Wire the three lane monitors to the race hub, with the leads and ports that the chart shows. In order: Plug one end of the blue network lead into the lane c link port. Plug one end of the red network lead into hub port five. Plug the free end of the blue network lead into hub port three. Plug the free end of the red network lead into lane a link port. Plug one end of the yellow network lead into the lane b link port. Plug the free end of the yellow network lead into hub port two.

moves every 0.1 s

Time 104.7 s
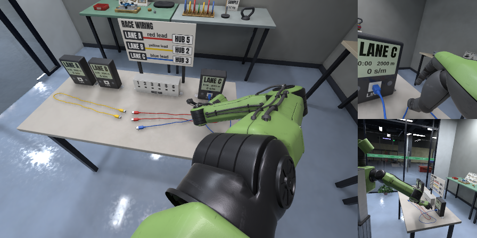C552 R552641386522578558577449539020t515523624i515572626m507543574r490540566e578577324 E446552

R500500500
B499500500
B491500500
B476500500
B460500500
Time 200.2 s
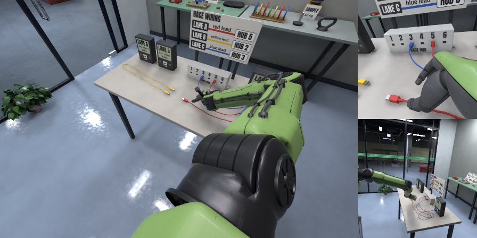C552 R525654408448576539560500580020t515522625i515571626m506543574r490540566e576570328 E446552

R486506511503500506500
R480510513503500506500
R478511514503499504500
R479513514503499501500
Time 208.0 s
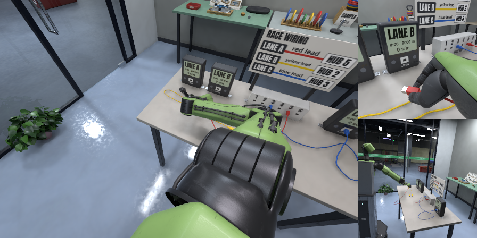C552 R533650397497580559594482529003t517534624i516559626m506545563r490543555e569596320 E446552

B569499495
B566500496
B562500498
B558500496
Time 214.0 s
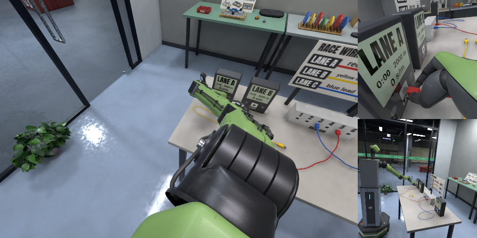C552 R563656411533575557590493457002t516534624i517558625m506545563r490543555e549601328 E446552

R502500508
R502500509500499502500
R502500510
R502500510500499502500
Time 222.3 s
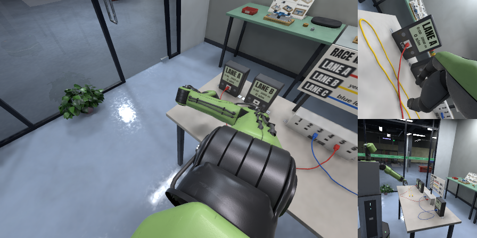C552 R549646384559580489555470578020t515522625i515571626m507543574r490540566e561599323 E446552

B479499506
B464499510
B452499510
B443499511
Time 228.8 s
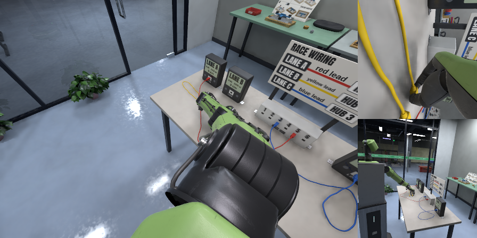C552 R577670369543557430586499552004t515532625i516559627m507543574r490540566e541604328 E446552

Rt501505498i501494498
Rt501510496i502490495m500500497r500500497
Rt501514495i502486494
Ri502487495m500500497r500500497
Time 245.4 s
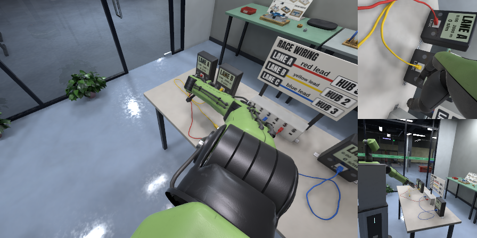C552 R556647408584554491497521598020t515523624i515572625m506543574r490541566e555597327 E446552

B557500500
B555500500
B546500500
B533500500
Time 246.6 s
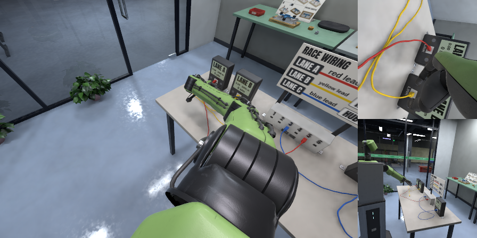C552 R557647408584554491497522598020t515523624i515572625m506543574r490541566e553597328 E446552

hold
R500496500e500496500
R499489500e500489500
R500480500e500481500
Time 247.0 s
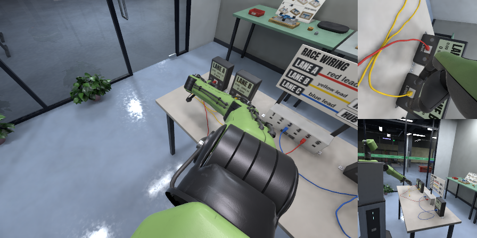C552 R556647408584554491497522598020t515523624i515572625m506543574r490541566e553598328 E446552

R500473499e500476501
R500470499e501474501
R500473499e501476501
R500477500e500477500
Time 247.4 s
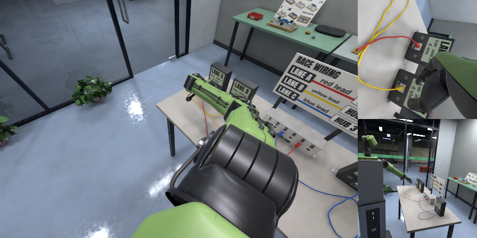C552 R557646408584553491497521598020t515523624i515572625m506543574r490541566e554598329 E446552

R500483500e499479499
R500490499e499487499
R500497499
hold
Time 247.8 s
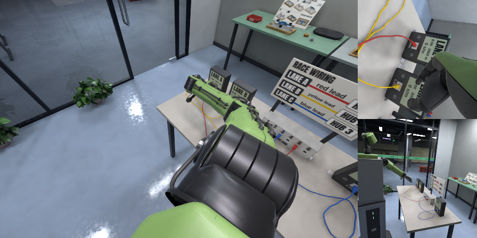C552 R557647408584554491497522598020t515523624i515572625m506543574r490541566e553598328 E446552

hold
hold
R503504491501508501500
R506509483501515502500
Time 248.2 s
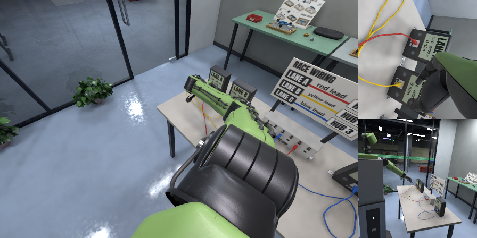C552 R557649405582555485504521598020t515523624i515572625m506543574r490541566e553598328 E446552

R508513478501519502500
R509513479502520501500
R509513478502520501500
R509512478502519500500
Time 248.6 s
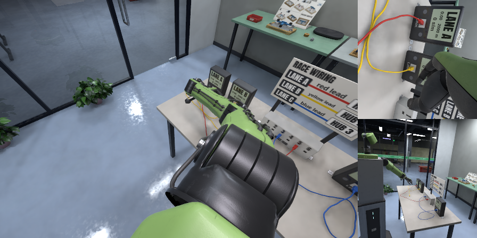C552 R561654395574557465530519593020t515523624i515572625m506543574r490541566e550600328 E446552

R509512478502519499500
R510513478502519498500
R510513477502519498500
R510514476502519497500
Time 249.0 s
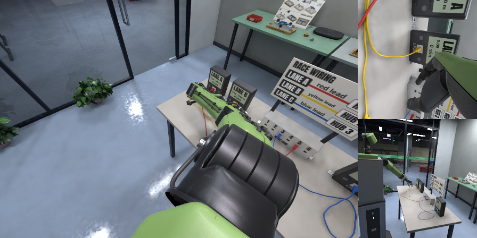C552 R565660385564556447555515582020t515523624i515572625m506543574r490541566e547603327 E446552

R509515475503519496500
R510515474503519495500
R509515473504518494500
R509515473504517493500
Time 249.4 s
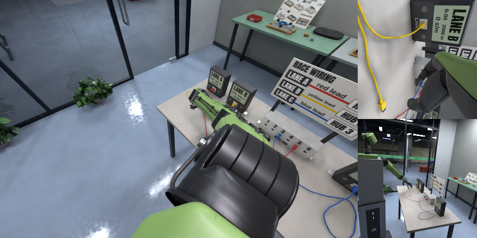C552 R568666373552555435575506565020t515523624i515572625m506543574r490541566e544605326 E446552

R509514473504516493500
R507513476503514493500
R504507485502509496500
R501502494
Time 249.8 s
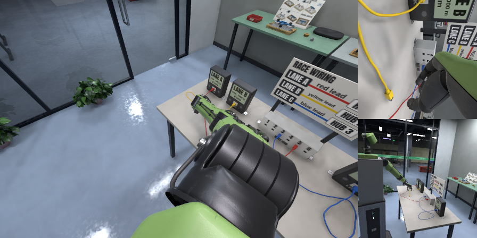C552 R571670365545554429585498552020t515523624i515572625m506543574r490541566e542607324 E446552

hold
hold
R505506493499501499500
R509513486498502498500
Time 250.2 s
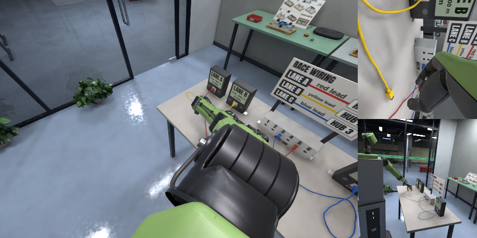C552 R572672363544553428586497551020t515523624i515572625m506543574r490541566e542608324 E446552

R511521482498502499500
R510525483
R508525487501499502500
R505523492502498502500
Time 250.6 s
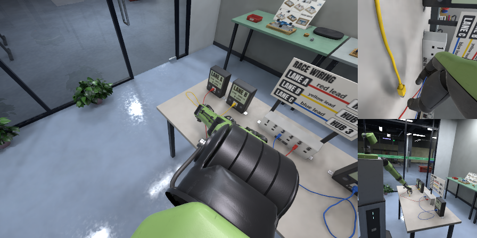C552 R576682357544553427586498551020t515523624i515572625m506543574r490541566e541611321 E446552

R503517496503498502500
R502513498503499502500
R501511499503500502500
R500509499
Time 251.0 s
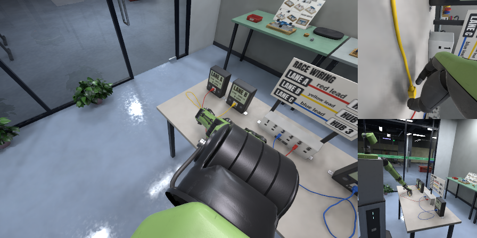C552 R577687356543557430586499551020t515523624i515572625m506543574r490541566e539612320 E446552

R500505500501500501500
hold
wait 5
R499500500
hold
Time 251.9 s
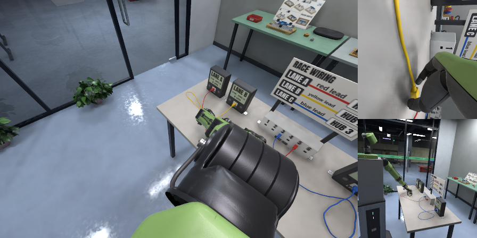C552 R576688356542558430586499551020t515523624i515572625m506543574r490541566e539612321 E446552

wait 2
Rt500505500i500496500
hold
Rt500505500i500496500
Rt500505500i500496500
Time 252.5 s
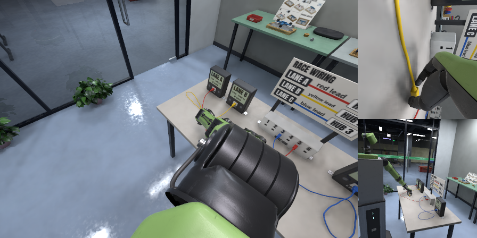C552 R576688356542558430586499551013t515528624i515568625m506543574r490541566e539612321 E446552

Rt500504500i500496500
Rt500504500i500496500
Rt500504500i500495500
Rt500504500i500495500
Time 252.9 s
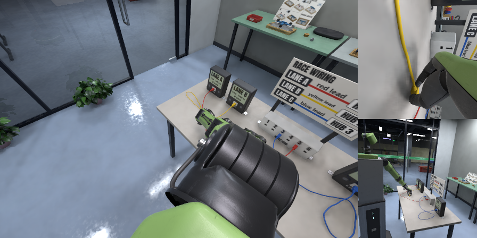C552 R576688356542558430586499551006t515532624i515563626m506543574r490541566e539612321 E446552

Rt500504500i500495500
Rt500505500i500495500
Rt500502499i500498499
Rt501506498i501494498m500500499r500500499
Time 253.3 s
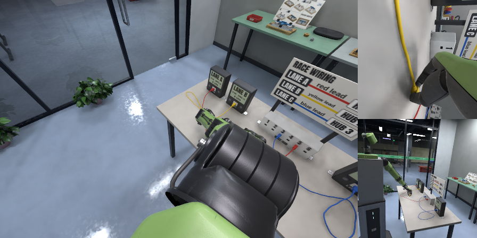C552 R576688356542558430586499551003t515534625i515561626m506543574r490541566e539612321 E446552

Rt501509497i502490497m500500497r500500497
Rt501506498i501495498
R500499500t501507498i501493498m500500497r500500497
R499493501498499499500t501511496i501489496m500500497r500500497
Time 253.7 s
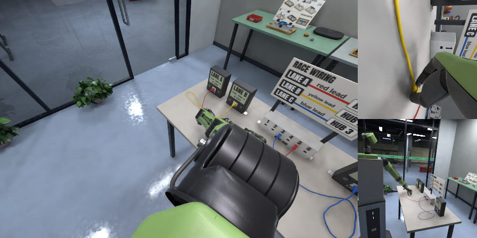C552 R576688356543557430586499551002t515535624i516560625m506544571r490541562e539612321 E446552

R497486501495499498500t501512496i502488496m500500497
R490482501491497500500t501512496m500500497r500500497
R482482501488494503500i502488496m500500497r500501497
R475484501486491505500m500500497
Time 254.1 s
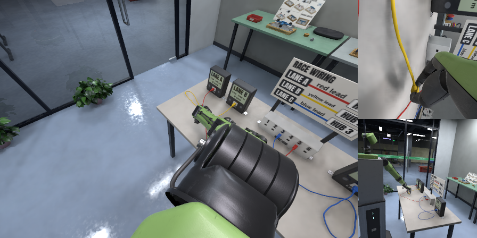C552 R571680357547548426582507557002t515535624i516560625m506544567r490541558e541612320 E446552

R472487501486490506500
R471490500487489507500m500500497r500501498
R471491501488488508500
R472491501489488508500
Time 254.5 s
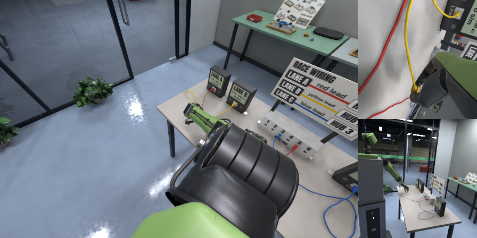C552 R560676357555540427570527567002t515535624i516560625m506544564r490542556e541613319 E446552

R473492502490488508500m500501499r500501499
R475494502491487508500
R476495502492486508500
R477496502493485508500
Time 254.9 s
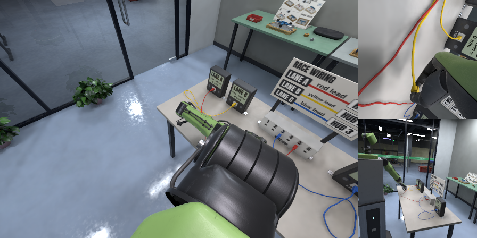C552 R550673358564538433552542574002t515535624i516560625m506545563r490543556e541615317 E446552

R477496502493485508500
R477495501494485508500
R476495500495485508500
R474494499495484508500
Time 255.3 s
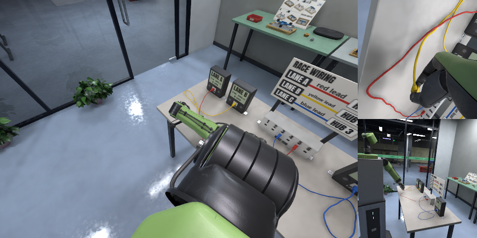C552 R541672360573541446529553579002t515535624i516560625m506545563r490543556e542616315 E446552

R473493499495484508500
R473492499495485507500
R472492499495485507500
R471492499495486507500
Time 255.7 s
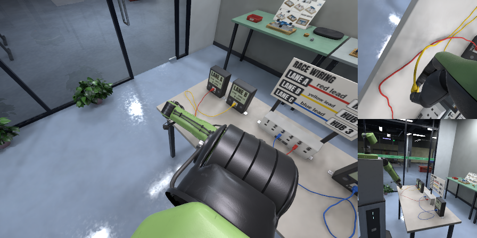C552 R530669360580545460505561579002t515535624i516560625m506545563r490543556e541618313 E446552

R472493499495487507500
R482496499497492504500
hold
hold
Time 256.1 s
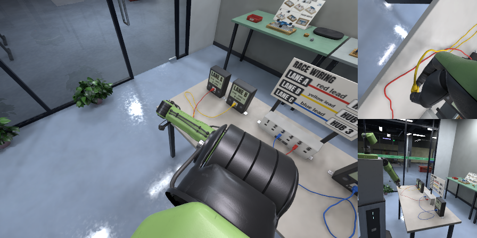C552 R524668360581548466495564577002t515535624i516560625m506545563r490543556e539619312 E446552

R500500500
hold
B494500492
B483500477
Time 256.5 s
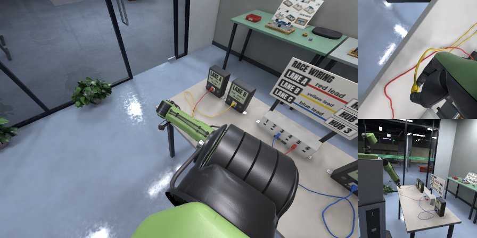C552 R524668360581547465495564577002t515535624i516560625m506545563r490543556e539619312 E446552

B469501458
R505499497 B458502443
R505499497 B451503433
R502499498500500500500 B448503431
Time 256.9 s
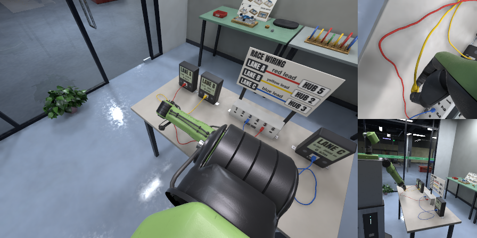C552 R523668360581548465495564577002t515535624i516560625m506545563r490543556e533619314 E446552

B449503433
B455503440
B464502451
B476501468
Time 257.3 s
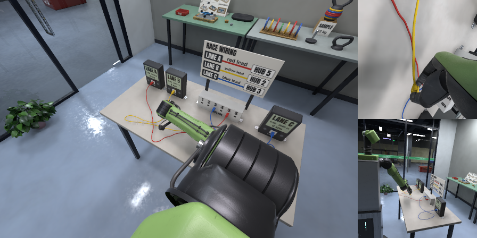C552 R523668360581548465495564577002t515535624i516560625m506545563r490543556e535619314 E446552

B489501486
R496500501 B498500488
B501500476
B501500456
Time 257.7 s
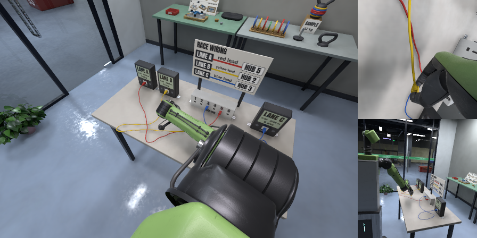C552 R524668360581547465495564577002t515535624i516560625m506545563r490543556e539619312 E446552

B500500441
R504500499 B500500433
B500500434
B500500440
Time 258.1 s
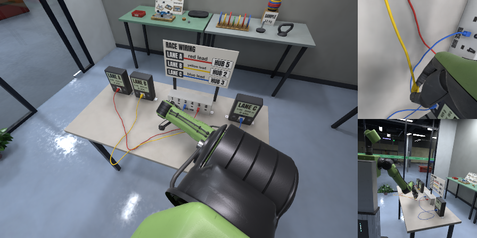C552 R524668360581547465495564577002t515535624i516560625m506545563r490543556e536619313 E446552

B500500453
B500500470
R499499500
hold
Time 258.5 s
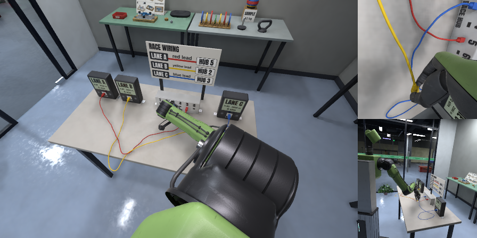C552 R523668360581548465495564577002t515535624i516560625m506545563r490543556e538619312 E446552

hold
hold
hold
hold
